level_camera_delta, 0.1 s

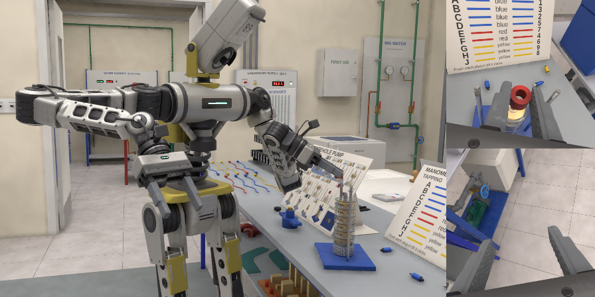R -81 219 757, 46 69 -55, -77 0 -64, 65. L 332 218 1120, 84 50 -21, -24 0 -97, 23. Base. Camera 476, 0 13 99, 100 -1 0

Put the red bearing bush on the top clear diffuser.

R500500500 L505502499500500500492 B500500500
